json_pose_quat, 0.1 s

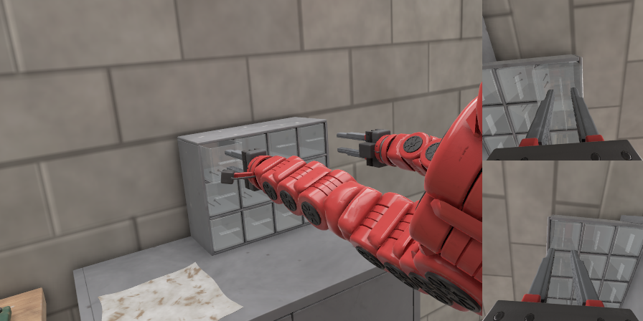R 764 -195 254, 100 0 0, 0 0 -100, 27. L 823 94 252, 100 0 0, 0 0 100, 29. Camera 29 454 443, 88 -43 -21, -46 -88 -10
{"right": {"position": [0.764, -0.195, 0.254], "rotation": [0.499, -0.500, 0.501, -0.499], "gripper": 0.027}, "left": {"position": [0.823, 0.094, 0.252], "rotation": [0.500, 0.500, 0.501, 0.499], "gripper": 0.029}}

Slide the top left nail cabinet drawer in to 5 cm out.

{"right": {"rotation": [0.500, -0.500, 0.502, -0.499]}, "left": {"rotation": [0.499, 0.501, 0.501, 0.499]}}
